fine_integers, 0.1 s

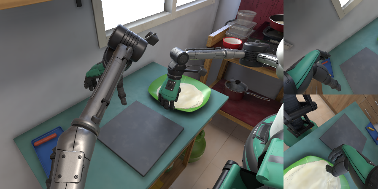R 445 -129 57, 6 -39 -92, -14 91 -40, 20, tips 15 30 124, 21 65 125, 4 65 125, -13 65 122, -27 67 109. L 509 158 258, 0 0 -100, -100 0 0, 96, tips 15 12 123, 21 -106 124, 4 -106 125, -13 -107 122, -28 -104 102. Base. Camera 150 411 611, 51 -57 -65, -74 -67 0
44516,-12878,5715,-2368,30391,-6284,1981,1542,3034,12385,2085,6489,12501,392,6543,12549,-1259,6511,12161,-2726,6695,10927,50876,15825,25791,22211,-22212,-4,9600,1512,1200,12309,2108,-10567,12423,401,-10622,12529,-1251,-10689,12155,-2808,-10443,10218,0,0,0

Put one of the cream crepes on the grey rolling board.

44457,-12730,4760,-2538,30254,-6532,1680,1528,3121,12410,2085,6346,12503,392,6516,12449,-1260,6472,12162,-2706,6669,10928,50840,15807,25779,22216,-22210,-13,9600,1512,1200,12309,2108,-10567,12423,401,-10622,12529,-1251,-10689,12155,-2808,-10443,10218,9,2,1
